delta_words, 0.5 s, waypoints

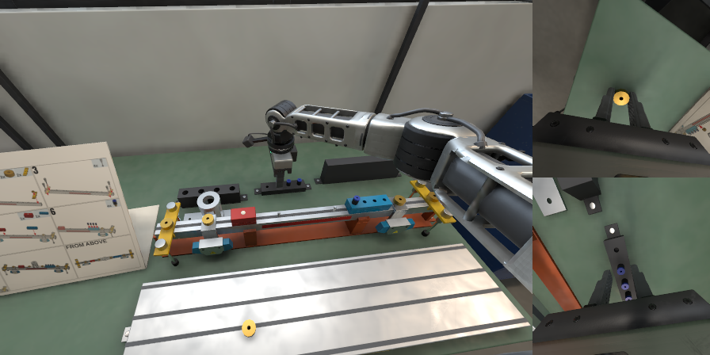R 37 453 436, 0 100 0, -11 0 99, 34. L -577 493 -2, 0 100 0, -37 0 93, 25. Base. Head -7 46. Camera 506, 0 72 70, 100 0 0

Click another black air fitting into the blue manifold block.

R left 1 down 18 near 1 tipaway 0 L right 0 close 24 B500500500
